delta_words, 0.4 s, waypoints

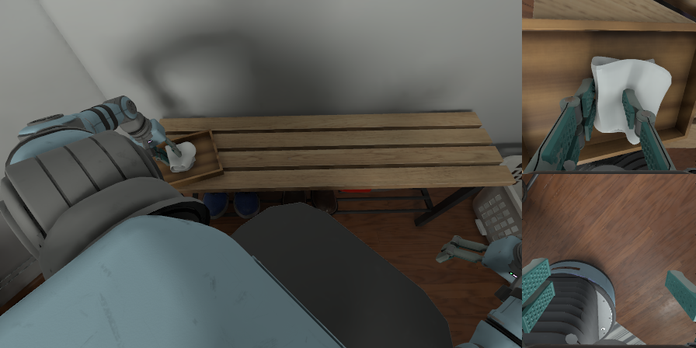R 444 589 90, 0 100 0, 72 0 -69, 120. L -297 696 479, 25 97 8, 91 -26 31, 31. Camera 1188, -1 86 50, 100 1 0

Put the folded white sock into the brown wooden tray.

R away 1 L right 9 down 2 away 2 close 13
